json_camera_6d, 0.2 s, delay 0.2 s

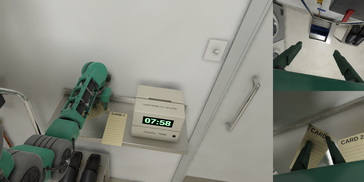R -176 79 986, -5 62 78, 98 19 -9, 45. L -813 101 854, -8 74 67, 99 14 -3, 104. Base. Camera 735, 8 -74 -67
{"right": {"position": [-0.176, 0.079, 0.986], "rotation": [0.208, -0.759, 0.617, 0.977, 0.194, -0.092], "gripper": 0.045}, "left": {"position": [-0.813, 0.101, 0.854], "rotation": [0.112, -0.658, 0.745, 0.990, 0.137, -0.028], "gripper": 0.104}, "base": [0.000, 0.000, 0.000]}

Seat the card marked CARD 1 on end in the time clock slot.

{"right": {"position": [-0.178, 0.086, 0.989], "rotation": [0.180, -0.767, 0.616, 0.982, 0.174, -0.070], "gripper": 0.045}, "left": {"position": [-0.813, 0.101, 0.854], "rotation": [0.112, -0.657, 0.745, 0.990, 0.137, -0.028], "gripper": 0.104}, "base": [0.000, 0.000, 0.000]}
